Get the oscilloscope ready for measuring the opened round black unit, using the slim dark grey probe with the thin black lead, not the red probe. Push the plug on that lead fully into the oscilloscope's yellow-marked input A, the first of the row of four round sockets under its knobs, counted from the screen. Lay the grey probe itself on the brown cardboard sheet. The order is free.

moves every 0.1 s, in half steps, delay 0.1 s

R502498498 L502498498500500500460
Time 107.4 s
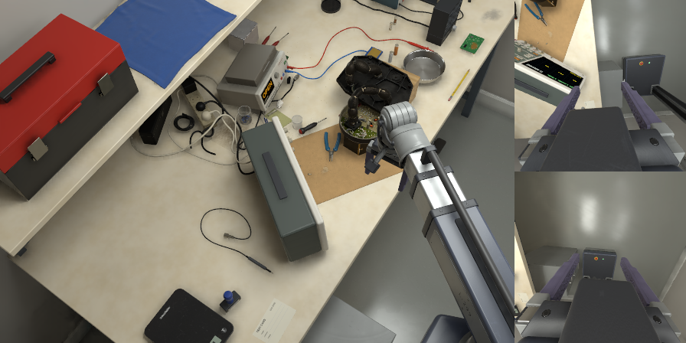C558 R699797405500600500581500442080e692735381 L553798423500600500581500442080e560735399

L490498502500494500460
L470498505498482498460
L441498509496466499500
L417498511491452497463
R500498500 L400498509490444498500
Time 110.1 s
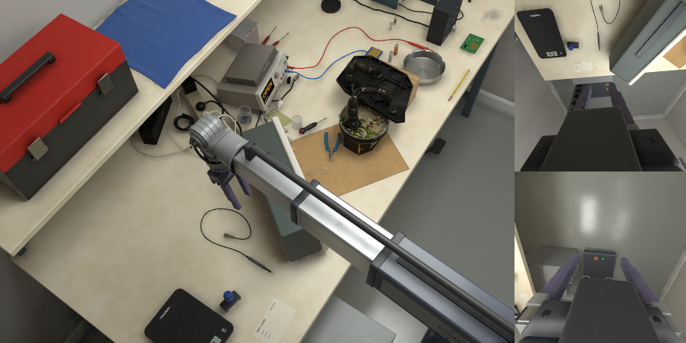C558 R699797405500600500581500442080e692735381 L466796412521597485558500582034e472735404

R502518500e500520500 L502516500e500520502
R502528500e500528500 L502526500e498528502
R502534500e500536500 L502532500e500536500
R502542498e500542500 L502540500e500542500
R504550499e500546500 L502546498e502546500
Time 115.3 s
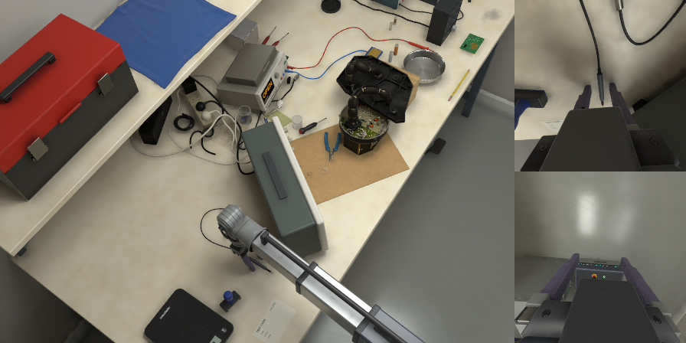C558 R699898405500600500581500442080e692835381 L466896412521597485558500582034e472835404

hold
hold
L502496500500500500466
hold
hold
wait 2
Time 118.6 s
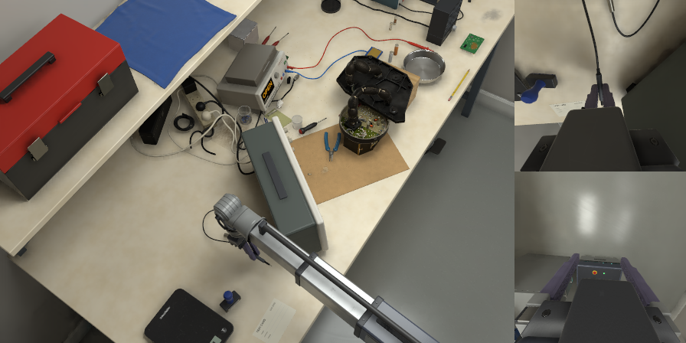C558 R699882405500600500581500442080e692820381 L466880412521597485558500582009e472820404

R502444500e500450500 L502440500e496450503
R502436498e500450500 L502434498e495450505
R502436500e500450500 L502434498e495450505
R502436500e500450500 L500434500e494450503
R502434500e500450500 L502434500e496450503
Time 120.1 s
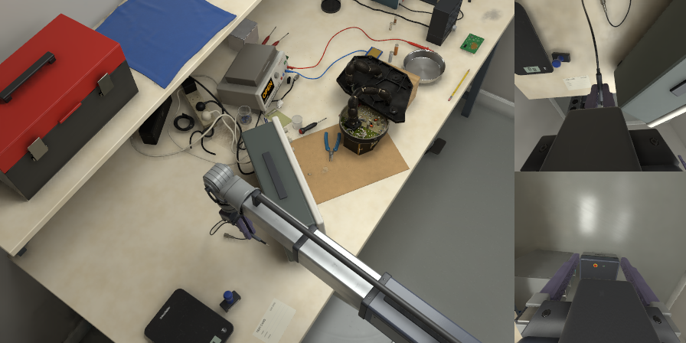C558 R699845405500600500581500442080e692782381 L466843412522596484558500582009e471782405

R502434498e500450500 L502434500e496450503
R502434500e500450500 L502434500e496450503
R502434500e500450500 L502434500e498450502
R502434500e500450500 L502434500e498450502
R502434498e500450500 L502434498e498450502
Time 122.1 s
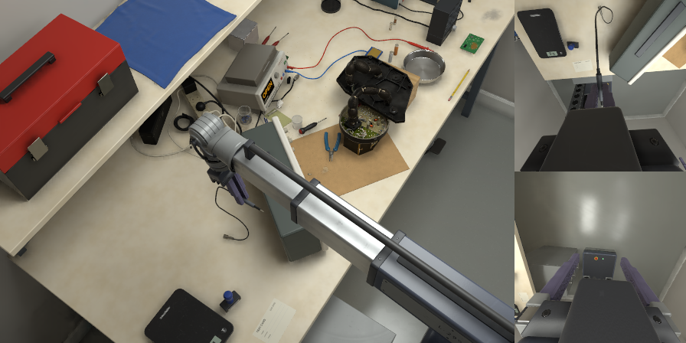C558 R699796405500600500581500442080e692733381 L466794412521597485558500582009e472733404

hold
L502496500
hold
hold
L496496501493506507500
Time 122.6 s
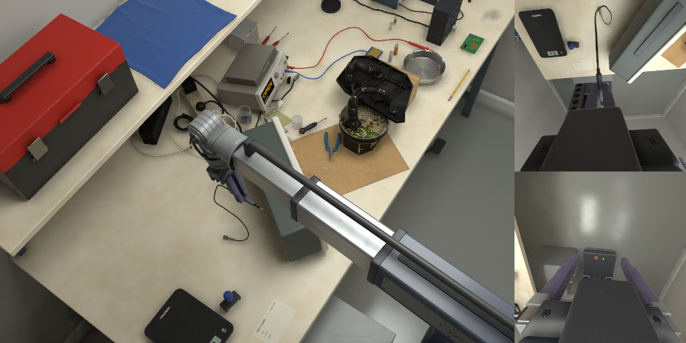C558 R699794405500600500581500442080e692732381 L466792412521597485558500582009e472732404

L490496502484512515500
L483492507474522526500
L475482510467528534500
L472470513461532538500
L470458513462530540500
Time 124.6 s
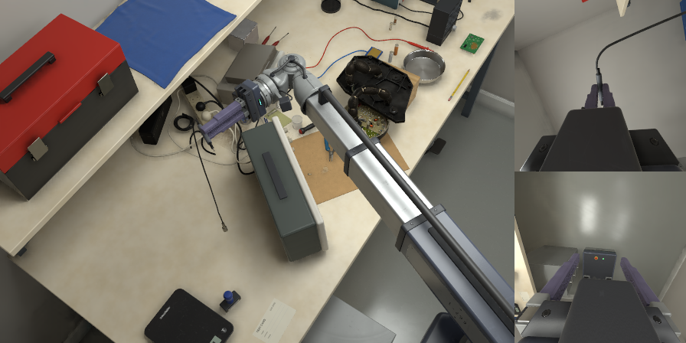C558 R699794405500600500581500442080e692732381 L452729417424495435512597478009e512732435

L526374510460498543500
L536376513460496545500
L547384513462496542500
L555406516469496535500
L559430515476500528500
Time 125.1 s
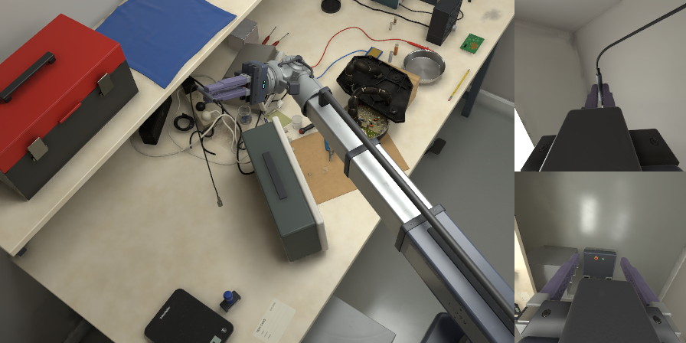C558 R699794405500600500581500442080e692732381 L458701420434451443481584449009e512732434

L563460514486504516500
L567480512495508507500
L575492513498512502500
L581496514500514500500
L590496516500516500500
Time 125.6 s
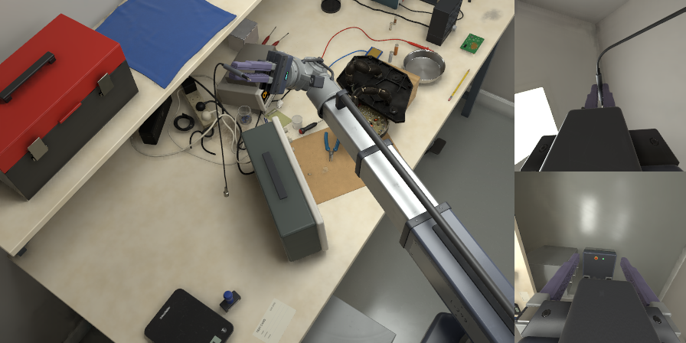C558 R699794405500600500581500442080e692732381 L473692424440436452468575441009e522732432

L596498517500518500500
L606496520500520502500
L611496521502522502500
L611496521500522502500
L602496520500520500500
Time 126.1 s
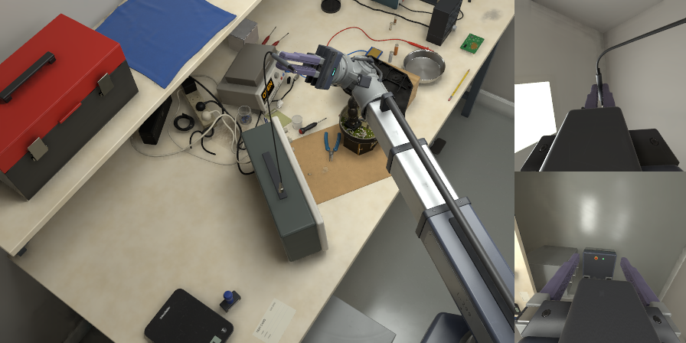C558 R699794405500600500581500442080e692732381 L497692429433437462460575447009e546732429

L594496520500518500500
L586496519500516500500
L575496517500516500500
L567498514500514500500
L559506513499512494500
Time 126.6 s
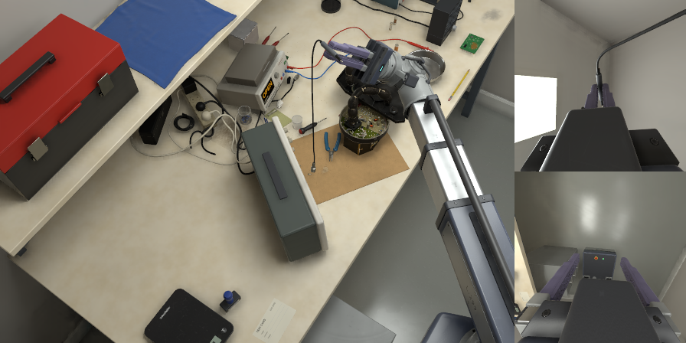C558 R699794405500600500581500442080e692732381 L518692434428437472452575454009e567732426

L549516513494510487500
L538532512488508478500
L528546512485506468500
L516564512479502459500
L504578514475500453500
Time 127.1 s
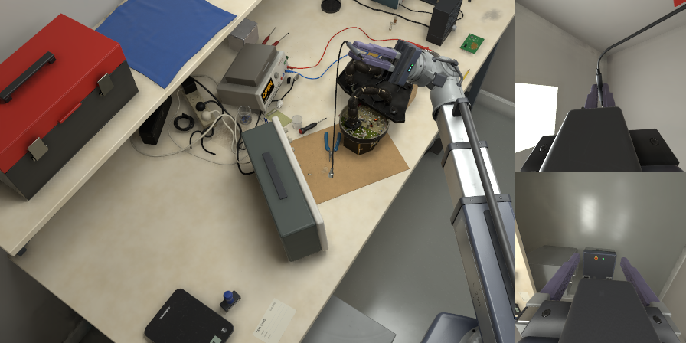C558 R699794405500600500581500442080e692732381 L529698438418446482459578452009e581732423

L492588513470500450500
L484592513470498450500
L479598511468498448500
L478600514468498448500
L476602514468500448500
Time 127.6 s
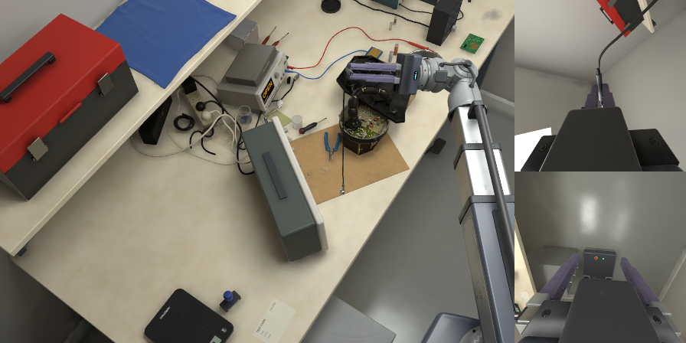C558 R699794405500600500581500442080e692732381 L528718441403478491490574434009e588732422

L476600514470500450500
L476600514470500450500
L476602516472502450500
L481600521472504450500
L490598530474506449500
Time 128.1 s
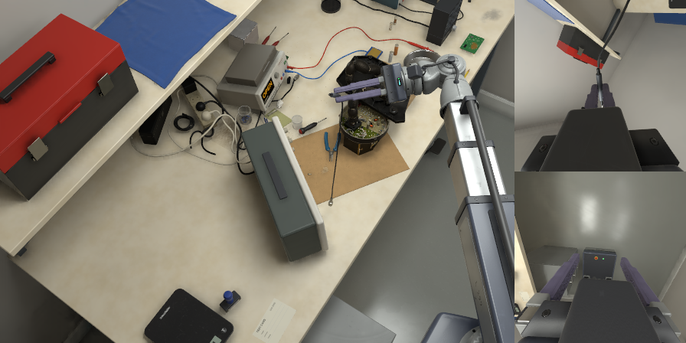C558 R699794405500600500581500442080e692732381 L522742445402517491516553416009e583732425

L504594542476510449500
L514592548478512449500
L520588553480516450500
L525584555480516450500
L527580555482518450500
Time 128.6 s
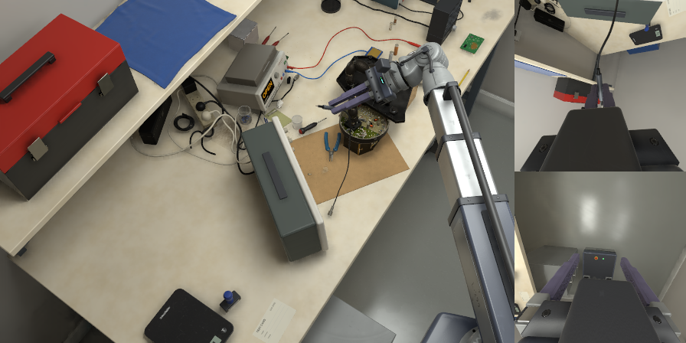C558 R699794405500600500581500442080e692732381 L522765455415553491525525406009e577732435

L526574553486518450500
L531570554488520451500
L533562554490520451500
L535556553495522452500
L539548553497522454500
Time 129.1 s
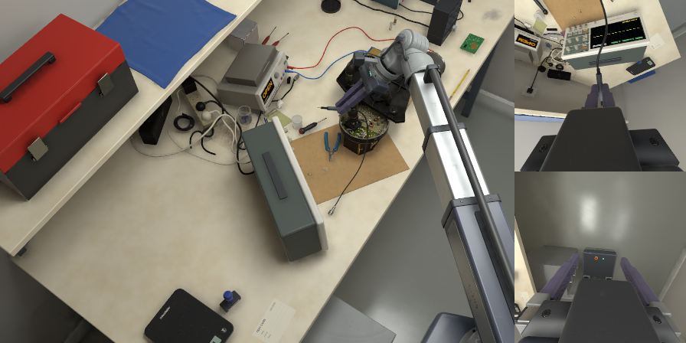C558 R699794405500600500581500442080e692732381 L529783469442581494516504401009e568732447

L543536552499522458500
L544526550501520465500
L539516543502516473500
L529508530501512482500
L517502516
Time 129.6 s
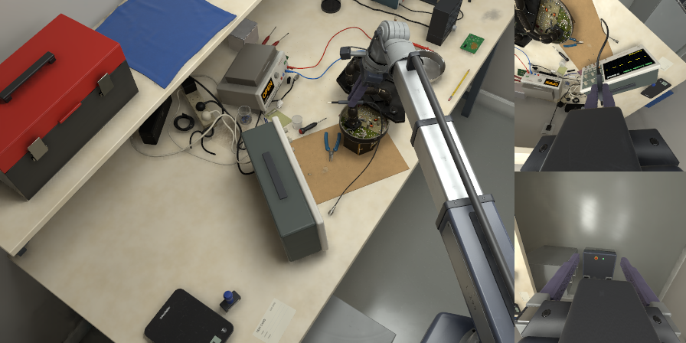C558 R699794405500600500581500442080e692732381 L538792481469595500499500400009e561732456

hold
L502496498500500498500
L501496496
hold
hold
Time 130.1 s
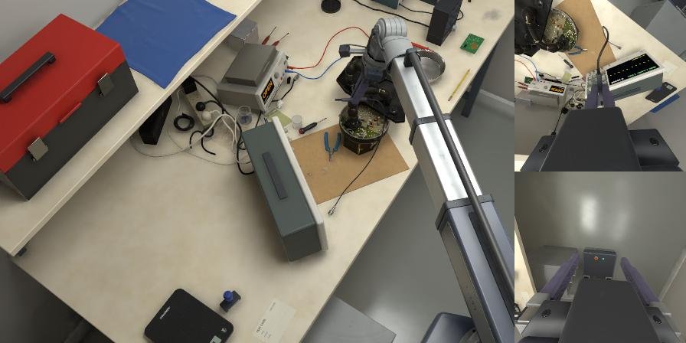C558 R699794405500600500581500442080e692732381 L540792483474597501496500400009e560732458

L502496498
hold
hold
R502500498 L502498498
R502506498 L502504498
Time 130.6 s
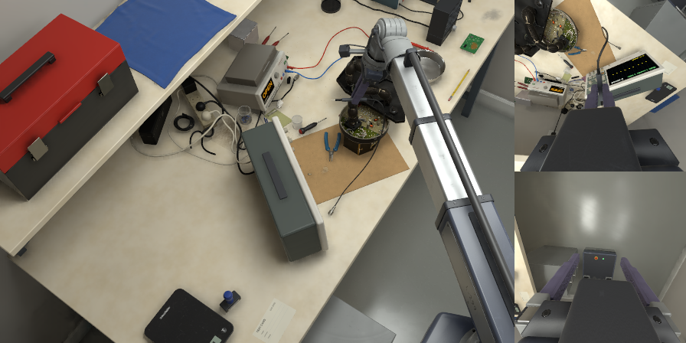C558 R699794405500600500581500442080e692732381 L540792483474597501496500400009e560732458

R502514498e500516500 L502512498e500516498
R502524498e500526500 L502522498e500526498
R502532498e500534500 L502530498e500534498
R502540498e500542500 L500538498e500542498
R502546498e500546500 L500544498e498546498
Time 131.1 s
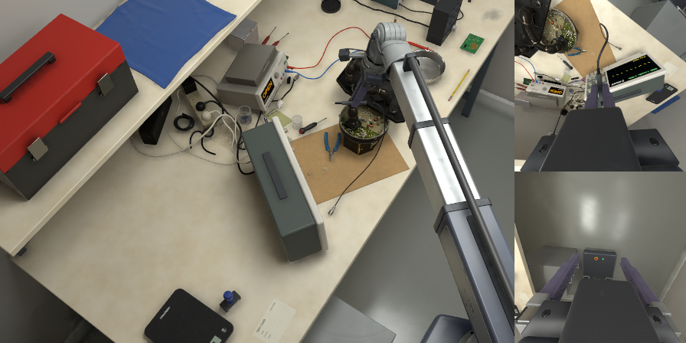C558 R699799405500600500581500442080e692736381 L540797483474597501496500400009e560736458

R502554498e500550500 L502552498e498550498
R502560498e500550500 L502558498e496550499
R500562498e500550500 L502560498e496550499
R500562498e500550500 L502560498e496550499
R500562498e500550500 L502560498e498550498
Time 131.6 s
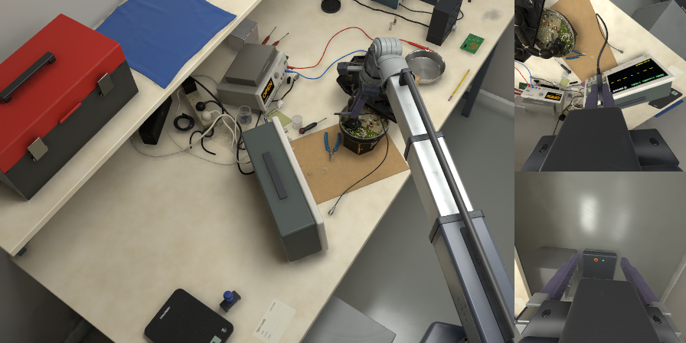C558 R699811405500600500581500442080e692748381 L540809483475597501496500400009e560748458

R502562498e500550500 L502558498e500550498
R502560498e500550500 L502558498e500550498
R502564498e500550500 L502560498e500550498
R502564498e500550500 L502560498e500550498
R502564498e500550500 L502560498e498550498
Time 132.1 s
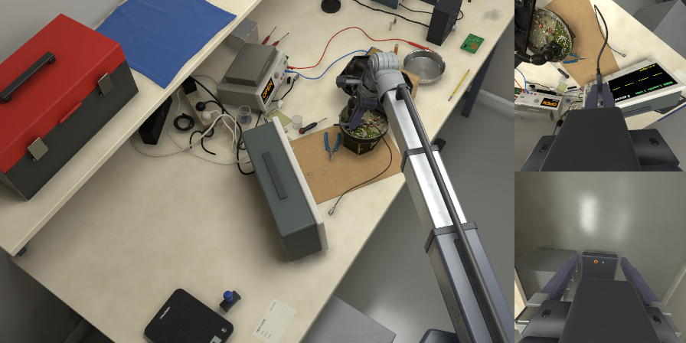C558 R699823405500600500581500442080e692760381 L540821483476597501496500400009e560760458

R502560498e500550500 L500556498e500550498
R502560498e500550500 L502558498e500550498
R502562498e500550500 L502558498e500550498
R502562498e500550500 L502558498e500550498
R502562498e500550500 L502558498e498550498
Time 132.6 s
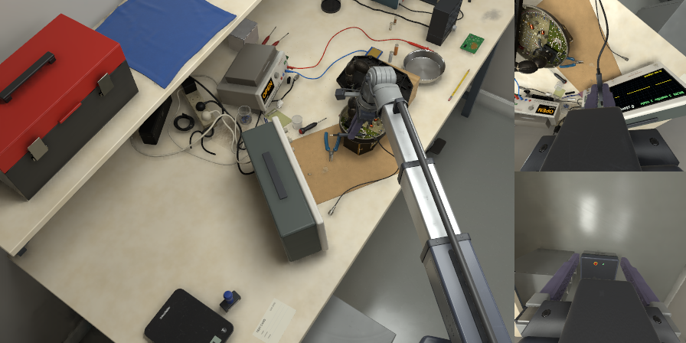C558 R699836405500600500581500442080e692773381 L540834483475597501496500400009e560773458

R502562498e500550500 L502560498e498550498
R502562498e500550500 L502560498e500550498
R500562498e500550500 L500558498e500550498
R500562498e500550500 L500558498e500550498
R500560498e500550500 L500558498e500550498
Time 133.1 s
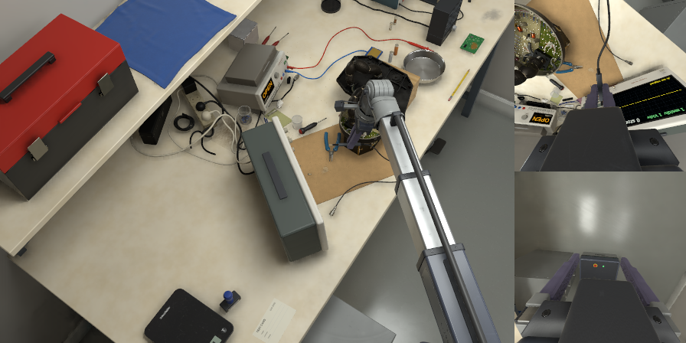C558 R699848405500600500581500442080e692785381 L540846483476597501496500400009e560785458

R502562500e500550500 L502560498e500550498
R502562500e500550500 L502560498e500550498
R502560498e500550500 L502556498e500550498
R502562498e500550498 L502560500e500550500
R502562498e500550500 L502560500e500550500
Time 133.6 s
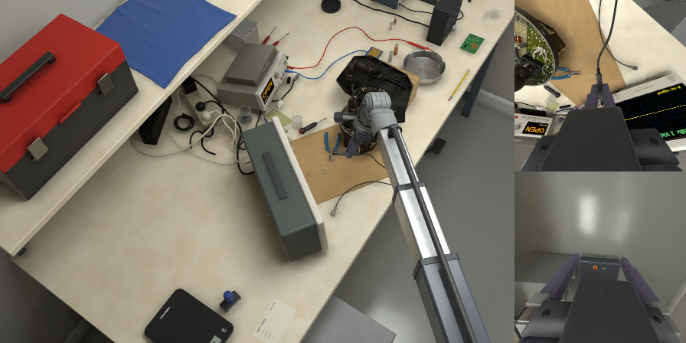C558 R699861405500600500581500442080e692798381 L540859483476597501496500400009e560798458

R502562498e500550500 L502558500e500550498
R500562498e500550500 L500558498e500550498
R500560498e500550500 L500556498e500550498
R500556500e500550500 L502552498e502550498
R502550498e500550500 L502546498e506550497
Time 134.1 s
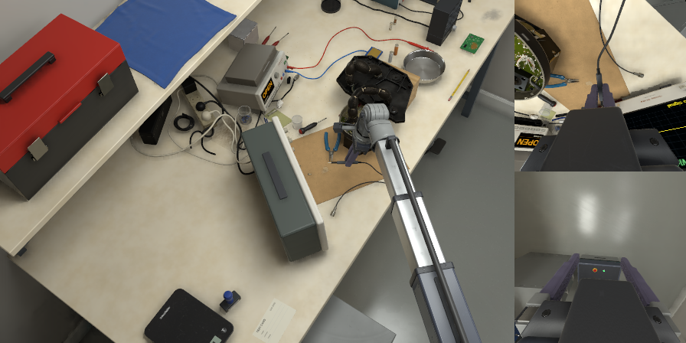C558 R699872405500600500581500442080e692810381 L540870483475597501496500400009e560810458

R502540498e500542500 L502536498e506542497
R502526498e500528500 L502524498e502528498
R502514500e500516500 L502512498e500516498
hold
hold
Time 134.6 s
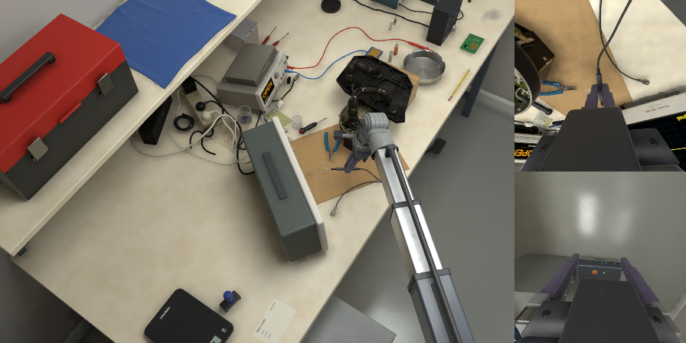C558 R699882405500600500581500442080e692819381 L540880483474597501497500400009e560819458

hold
hold
R500498498
hold
hold
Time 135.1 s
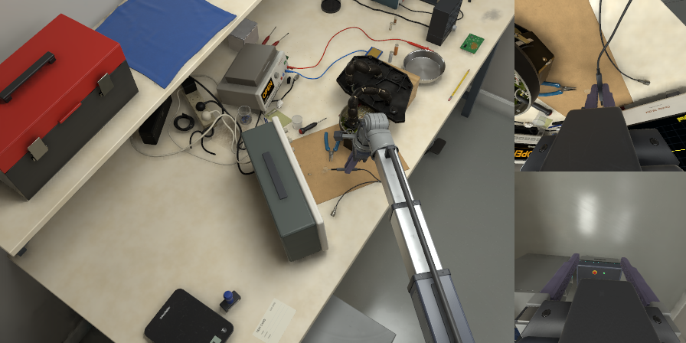C558 R699882405500600500581500442080e692819381 L540880483474597501496500400009e560819458

hold
hold
hold
hold
R502498498
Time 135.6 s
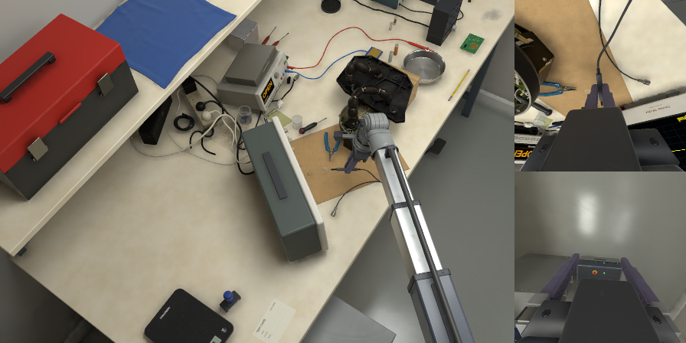C558 R699882405500600500581500442080e692819381 L540880483474597501496500400009e560819458

hold
hold
hold
hold
hold
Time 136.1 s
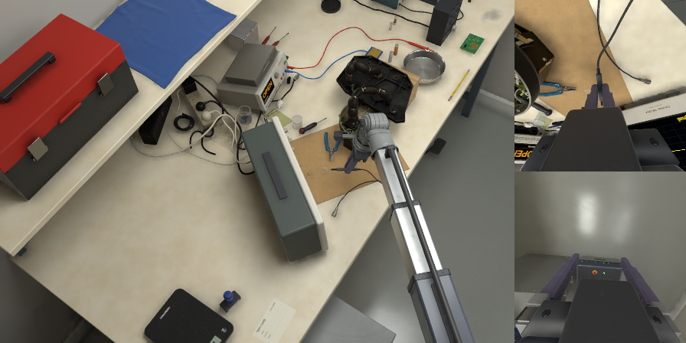C558 R699882405500600500581500442080e692819381 L540880483474597501496500400009e560819458

hold
hold
R500508498e500510500 L500506498e500510498
R500524498e500526500 L500522498e500526498
R502542498e500542500 L500540500e498542498
R502554500e500550500 L502552500e498550498
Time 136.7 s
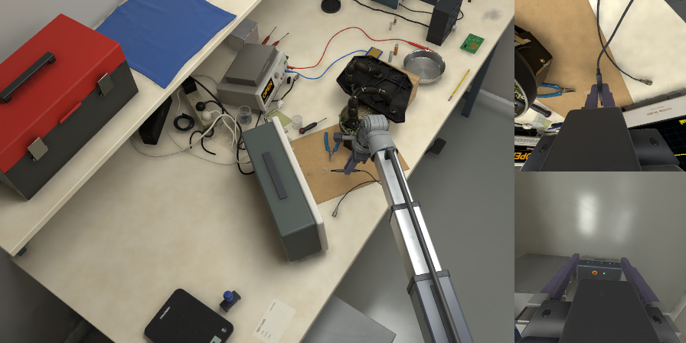C558 R699885405500600500581500442080e692821381 L540883483474597501496500400009e560821458

R502558500e500552500 L502556500e498552498
R500554500e500550500 L502552498e500550498
R500544498e500546500 L500542498e502546498
R502526498e500528498 Le504528497
Re500510500
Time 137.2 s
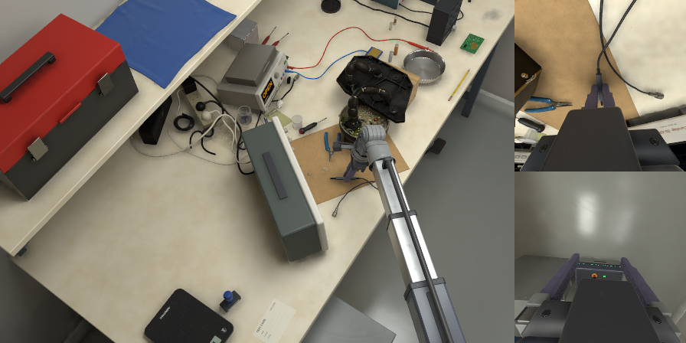C558 R699897405500600500581500442080e692833381 L540895483474597501496500400009e560833458

L502496498
hold
hold
hold
L502496498500500500516
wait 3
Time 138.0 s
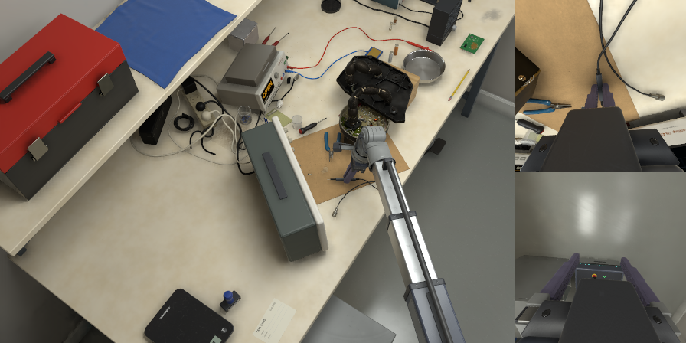C558 R699897405500600500581500442080e692835381 L540895483474597501496500400009e560835458

L500496500
hold
hold
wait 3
R500494498 L502492498
R500482498e500484500 L502480498e502484498
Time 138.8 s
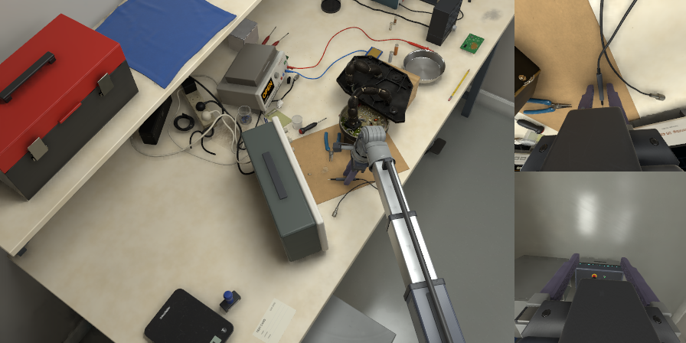C558 R699897405500600500581500442080e692835381 L540895483474597501496500400025e560835458

R500464498e500466500 L502462498e502466498
R502448498e500454500 L500446498e504454497
R502436498e500448500 L500434498e506448497
R502434500e500448500 L502432498e508448497
R500436500e500450500 L502436500e506450497
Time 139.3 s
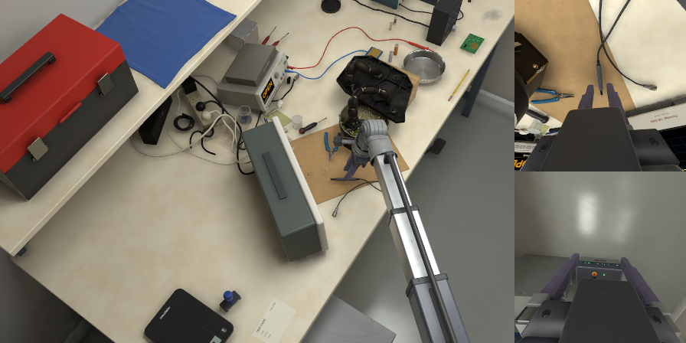C558 R699888405500600500581500442080e692827381 L540886483473596501497500400025e561827458

R500444500e500450500 L502444500e498450498
R500460498e500462498 L500462498e494462499
R502480498 L500480498
hold
hold
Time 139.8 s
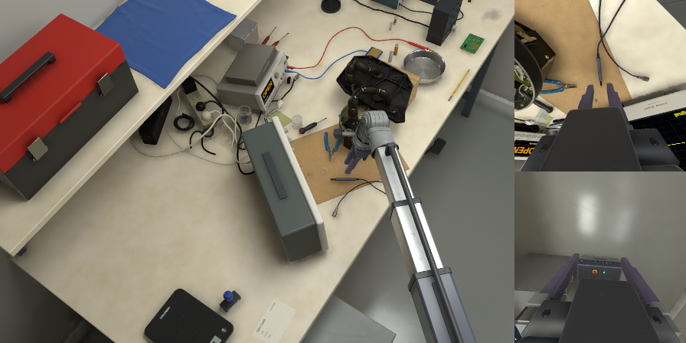C558 R699880405500600500581500442080e692817381 L540878483474597501496500400025e560817458

hold
hold
L499496494504484501506
L496496488506464501500
L493496483510438500500
L493496479512422502500
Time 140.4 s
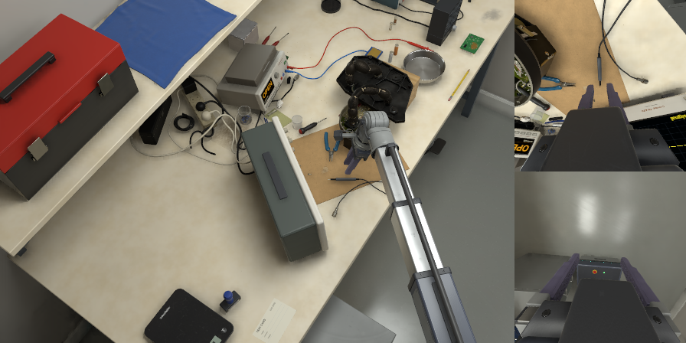C558 R699880405500600500581500442080e692817381 L540878483474597500506502400025e560817458

L492496477515412504500
L492496475515410504500
L490496477515408506500
L490496477513408508500
L492496477513408508500
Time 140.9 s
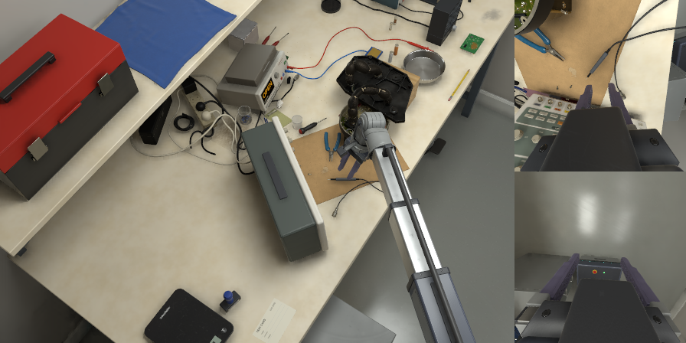C558 R699880405500600500581500442080e692817381 L538878478474596493569513428031e558817457

L492496475514410510500
L492494475514408512500
L492494477514410514500
L494494477514408514500
L494494477512408514500
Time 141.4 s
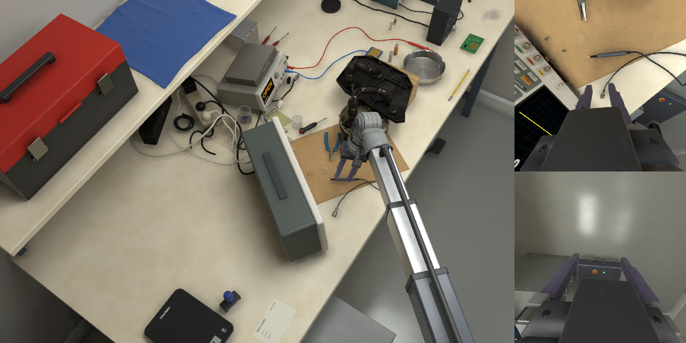C558 R699880405500600500581500442080e692817381 L536877473475596485596524488031e556817457

L492494475513410516500
L492494477513412518500
L494494477513410520500
L494492477511410521500
L494492477512410522500
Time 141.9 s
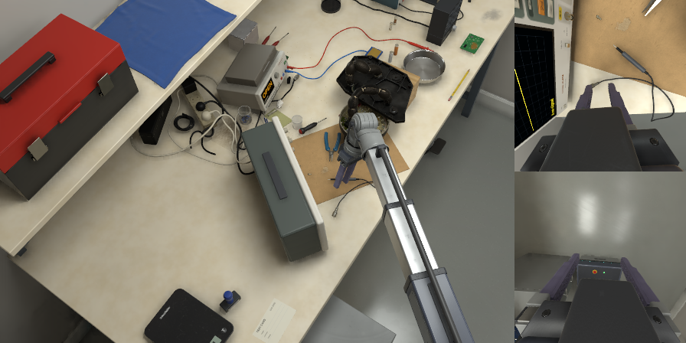C558 R699880405500600500581500442080e692817381 L534876467476594477569533564031e554817457

L494492477512412522500
L494492477512412524500
L494492477512412526500
L494492477511412529500
L494492477511412529500
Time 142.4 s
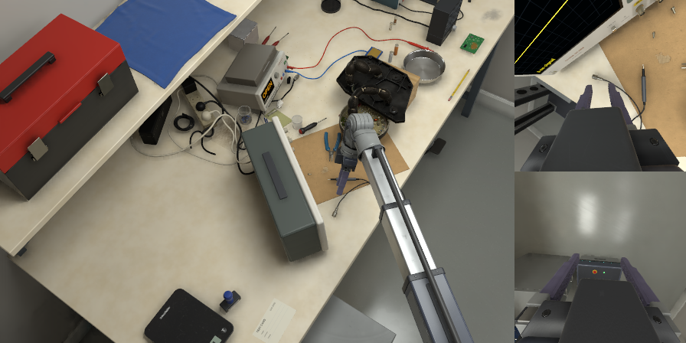C558 R699880405500600500581500442080e692817381 L532875462478593469501532595031e551817457

L494492477511412529500
L495492479511412531500
L497490478509414533500
L497490478509416533500
L497492480507430529500
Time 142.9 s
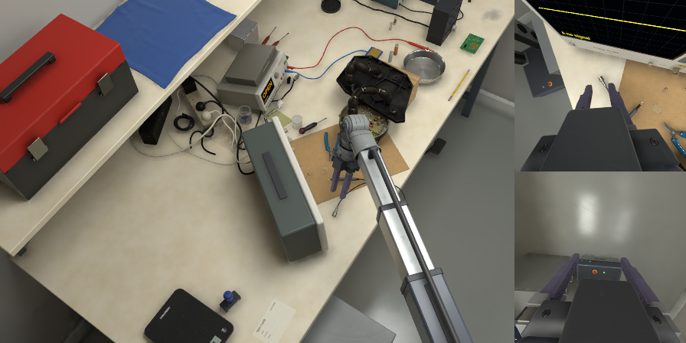C558 R699880405500600500581500442080e692817381 L531874457481591463437518576031e548817456

L498494484505448521500
L501494492502470512500
L501496496
L502496498500498502500
hold
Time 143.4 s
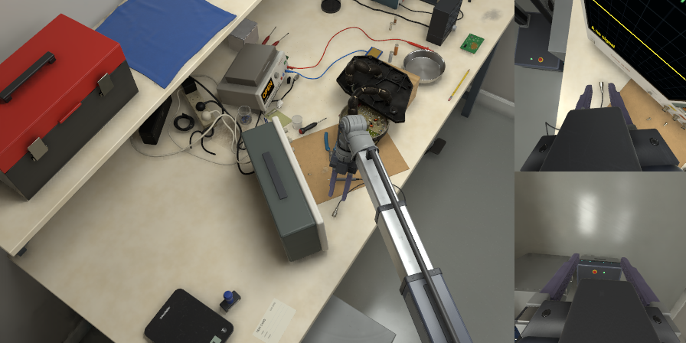C558 R699880405500600500581500442080e692817381 L530873454482589458408501540031e547817456

hold
R502502498 L500502500
R500514498e500516500 L500514500e500516500
R500532498e500534500 L502530500e500534500
R500548500e500546500 L502548498e499546496
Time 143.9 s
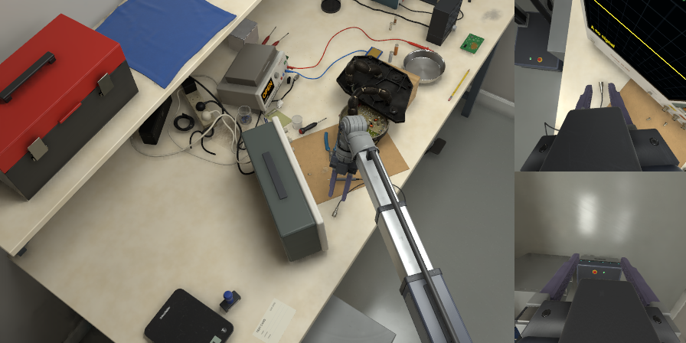C558 R699881405500600500581500442080e692818381 L530874454482589459409500541031e547818456

R502560500e500552500 L502560498e497552492
R502562500e500552500 L500560498e497552492
R502562498e500550500 L502558498e497550496
R502560498e500550498 L502556500e500550498
R502560498e500550498 L502554500e500550500
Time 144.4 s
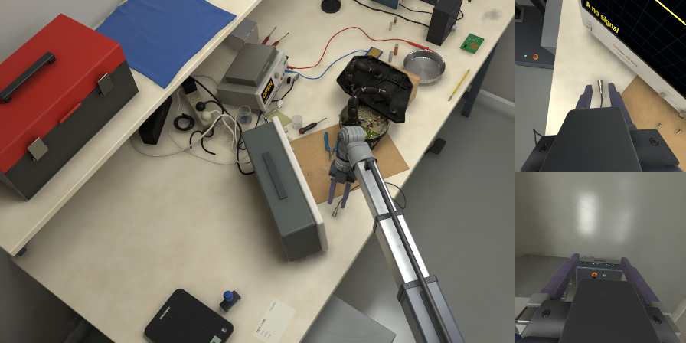C558 R699893405500600500581500442080e692830381 L530886454482590460409500541031e547830455

R502552498e500550500 L502546500e501550506
R500536498e500538500 L502532498e501538506
hold
hold
hold
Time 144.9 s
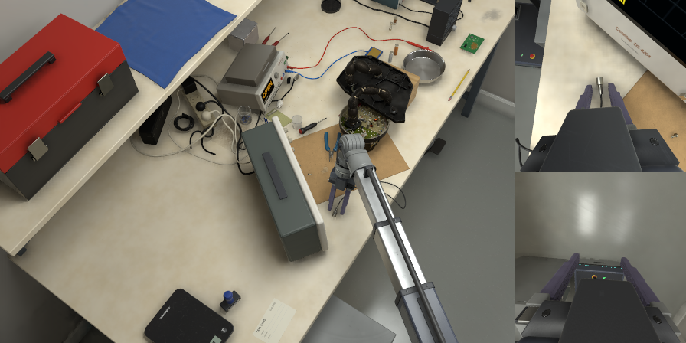C558 R699903405500600500581500442080e692840381 L530896454482589458409500541031e547840456

hold
R502498500
L500496498500500500470
hold
hold
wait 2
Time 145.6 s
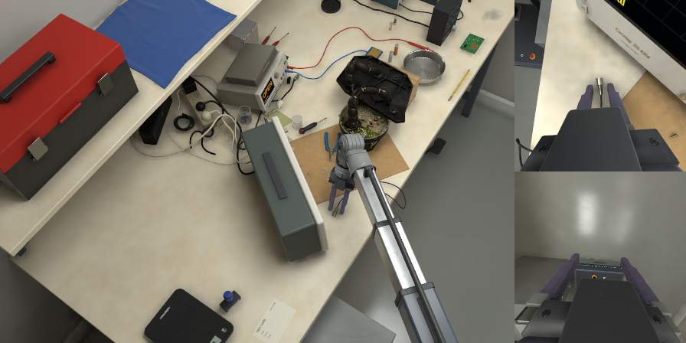C558 R699902405500600500581500442080e692840381 L530896454482589458409501541023e547840456

hold
hold
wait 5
R502490498e500490500 L502488500e500490500
R502474498e500476500 L502472500e500476500
R502454498e500460500 L502454500e500460502
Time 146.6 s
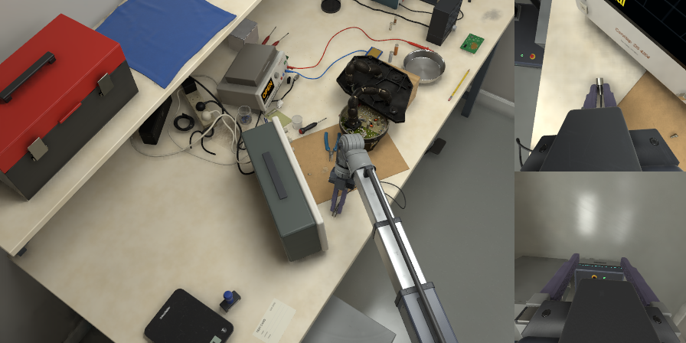C558 R699902405500600500581500442080e692839381 L530895454482589458409501541012e547839456

R500442498e500450500 L502442498e501450504
R500440498e500448500 L502438498e501448504
R500444500e500450500 L500444498e500450500
R502458500e500460500 L500458498e498460498
R502476500e500478500 L500476498e498478498
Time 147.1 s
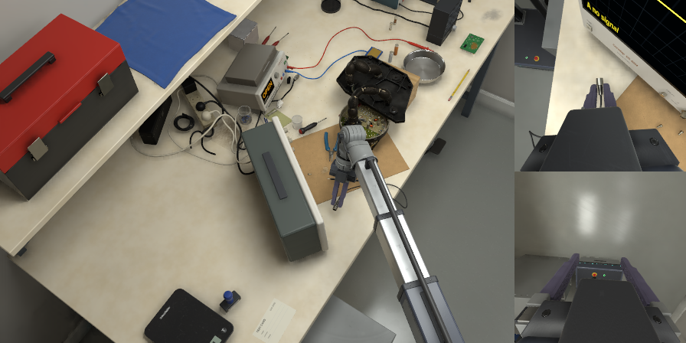C558 R699891405500600500581500442080e692828381 L530884454482589458409501541012e547828456

hold
hold
hold
hold
hold
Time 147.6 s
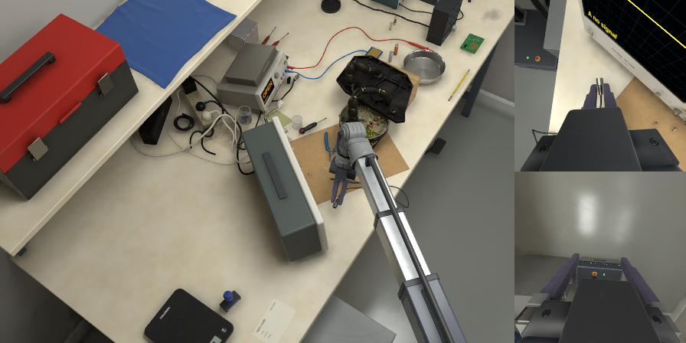C558 R699888405500600500581500442080e692825381 L530881454482589458409501541012e547825456

hold
L497498509502508500500
L493500521502516498500
L485500537502526498500
L481502545504532497500
